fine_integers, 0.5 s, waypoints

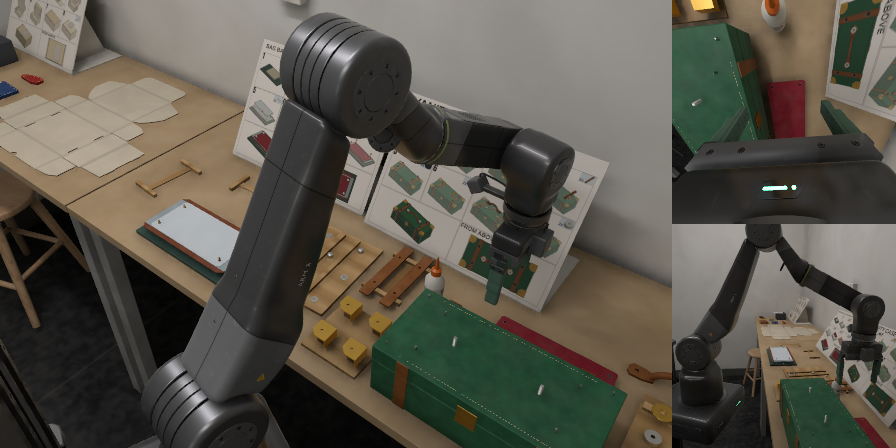R 586 37 156, 0 0 -100, 92 38 0, 104. Base. Camera 9 -428 834, 37 68 -64, 88 -48 0
58563,3719,15635,-17398,-26082,-18,10400,0,0,0

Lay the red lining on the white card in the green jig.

64614,-4830,11751,-17447,-26125,15,10400,-1,2,0
